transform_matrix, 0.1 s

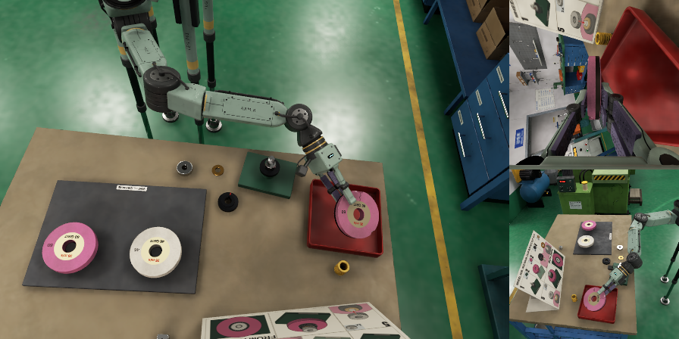R 646 748 103, 58 70 -41, -26 -31 -91, 20. Camera 1104 543 951, -49 -5 -87, -22 97 7
matrix: 0.771 -0.261 0.582 0.646 -0.637 -0.313 0.704 0.748 -0.002 -0.913 -0.407 0.103; gripper: 0.020

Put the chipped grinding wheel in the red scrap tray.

matrix: 0.770 -0.255 0.585 0.649 -0.638 -0.307 0.706 0.754 0.000 -0.917 -0.399 0.088; gripper: 0.000
